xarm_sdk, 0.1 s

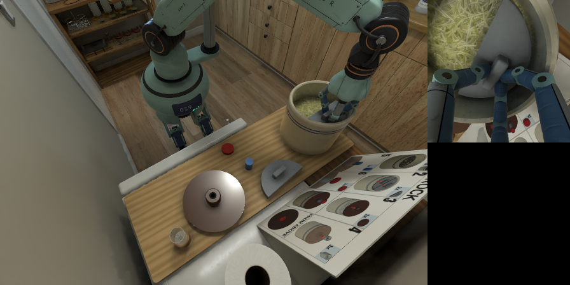R 518 317 165, 0 0 -100, 100 9 0, 9, tips 0 -19 145, 6 7 141, -6 7 141. Base. Camera 732 -158 647, -52 20 -83, 46 88 -8
arm.set_servo_cartesian([517.7, 317.2, 164.7, -179.9, 0.1, 94.9])
arm.set_gripper_position(56)
arm.move_thumb(0.0, -19.5, 145.3)
arm.move_index(6.0, 7.1, 141.3)
arm.move_middle(-5.9, 7.1, 141.3)
base.move(0.0, 0.0, 0.0)

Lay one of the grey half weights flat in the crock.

arm.set_servo_cartesian([516.5, 316.4, 160.8, -179.9, 0.0, 94.9])
arm.set_gripper_position(0)
arm.move_thumb(0.0, -1.9, 135.9)
arm.move_index(-5.9, -3.6, 132.0)
arm.move_middle(6.0, -3.6, 132.0)
base.move(0.1, 0.2, 0.0)
